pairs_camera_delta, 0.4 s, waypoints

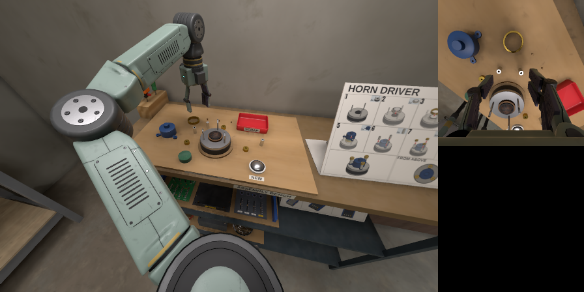R -87 -168 597, 0 71 71, 78 -44 44, 68. Base. Camera 437, 0 -71 -70

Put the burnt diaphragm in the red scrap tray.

position x=+72 y=+77 z=-80 rotation rx=-0.5 ry=+0.2 rz=-0.2 | base forward=+0 left=+0 turn_left=+0.0
